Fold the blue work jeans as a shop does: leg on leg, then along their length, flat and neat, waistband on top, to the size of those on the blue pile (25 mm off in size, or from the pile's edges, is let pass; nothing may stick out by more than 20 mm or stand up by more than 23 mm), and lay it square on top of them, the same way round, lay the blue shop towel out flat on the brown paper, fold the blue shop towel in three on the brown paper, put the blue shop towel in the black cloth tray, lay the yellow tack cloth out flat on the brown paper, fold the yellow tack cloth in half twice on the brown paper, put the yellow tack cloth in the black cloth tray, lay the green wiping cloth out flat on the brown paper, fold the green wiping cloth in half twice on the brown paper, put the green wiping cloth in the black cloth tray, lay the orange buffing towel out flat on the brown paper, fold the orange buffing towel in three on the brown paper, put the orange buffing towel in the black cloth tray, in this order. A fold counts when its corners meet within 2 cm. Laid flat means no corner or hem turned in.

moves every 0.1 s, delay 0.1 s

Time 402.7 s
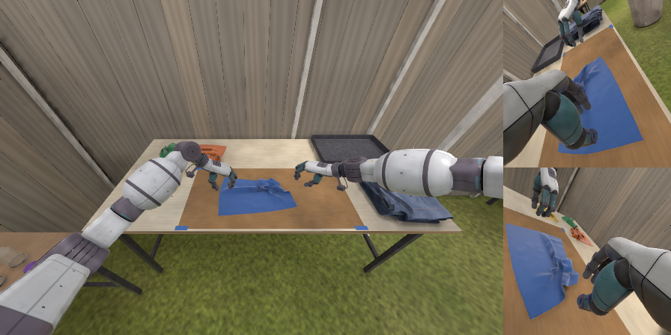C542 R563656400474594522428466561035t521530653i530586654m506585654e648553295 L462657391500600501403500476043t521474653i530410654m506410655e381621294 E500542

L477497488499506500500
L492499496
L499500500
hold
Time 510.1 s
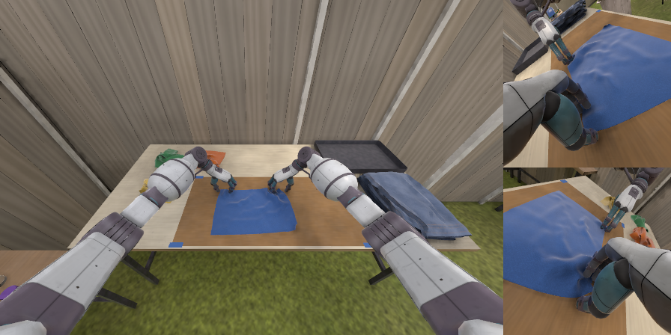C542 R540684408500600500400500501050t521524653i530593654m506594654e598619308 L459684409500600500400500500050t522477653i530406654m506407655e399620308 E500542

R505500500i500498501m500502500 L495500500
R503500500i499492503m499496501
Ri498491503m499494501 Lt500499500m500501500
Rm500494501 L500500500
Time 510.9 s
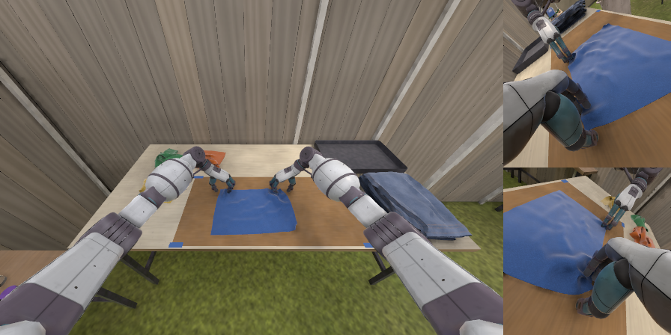C542 R542684408500600500400500501050t521523653i530593654m506592654e599619307 L458684409500600500400500500049t522477653i530407655m506407654e398619308 E500542

Rm500499501
hold
R500499500m500500501 L500498500
R500495500 L500494500
R500489500e507495501 L500489500
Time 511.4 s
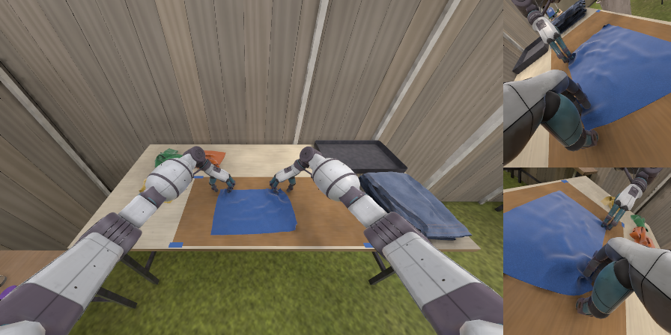C542 R542684408500600500400500501049t521523653i530592655m506592655e600619307 L458683409500600500400500500049t522477653i530407655m506408654e398619308 E500542

R500484499i500501500m500501499 L500485498
R501483497 L500483497
R500481496 L500480497
R500479496 L500479496
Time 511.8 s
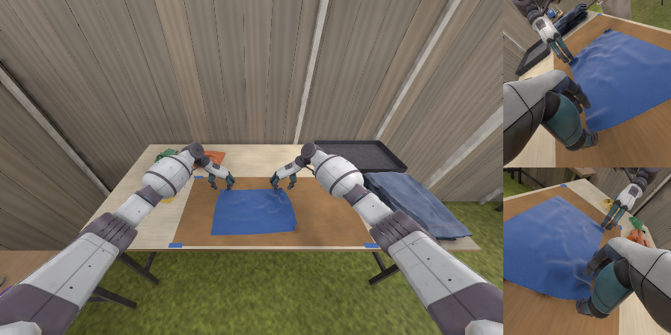C542 R542676407500600500400500501050t521523653i530593655m506592654e603617307 L458676408499600500400499500049t522477653i530407655m506408654e396618307 E500542

R500479495 L500479496
R500484496 L500484496
R500492498 L500491498
hold
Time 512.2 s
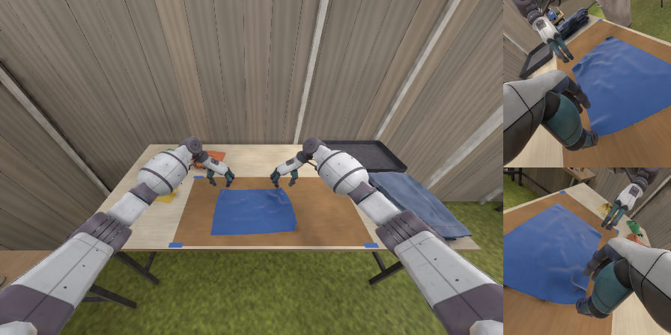C542 R542668406500600500400500501050t521523653i530593655m506593654e606615306 L458668406499600500400499500049t522477653i530407655m506408654e393617307 E500542

hold
hold
hold
R494507504500500503500 L504508503500500497500
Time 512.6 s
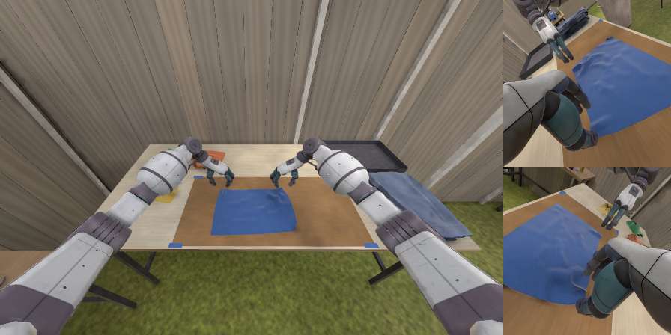C542 R542668405500600500400500501050t521523653i530593655m506593654e606615306 L458668406500600500400500500049t522477653i530407655m506408654e392617307 E500542

R489514508500500505500 L508516506500500495500
R488519509500500506500 L509520507500500494500
R488517511501500506500 L508518509500500494500
R488516510500500506500 L509518508500500494500
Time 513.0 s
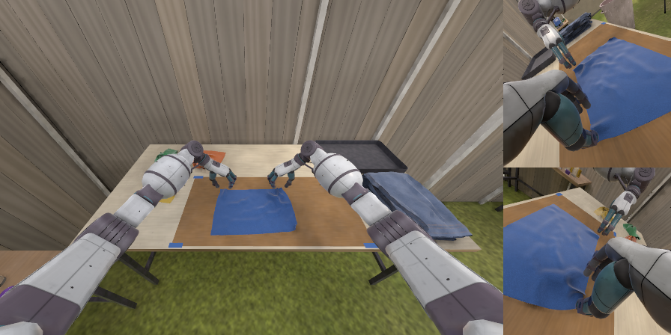C542 R537674408492600500400492500050t521523653i530593655m506593654e601617307 L461674408507600500400507500049t522477653i530407655m506408654e397619307 E500542

R488515508500500505500 L509517506500500494500
R493512505501500503500 L505513504
R497509502 L502508501
R500506500 L501505500
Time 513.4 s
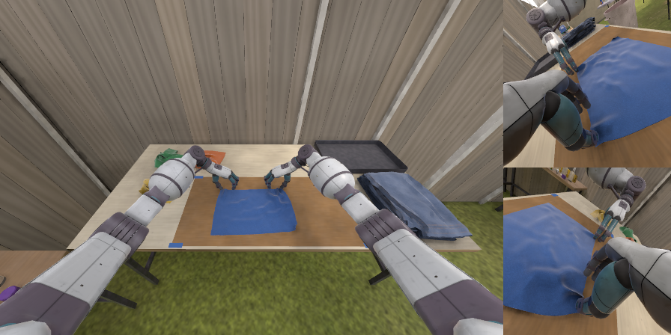C542 R533680412486599500401486500050t521523653i530593655m506593654e594619310 L464681411514599499401514500049t522477653i530407655m506408654e403621309 E500542

R500506499 L500505499
R500507499 L500505499
R499507500 L500505500
hold
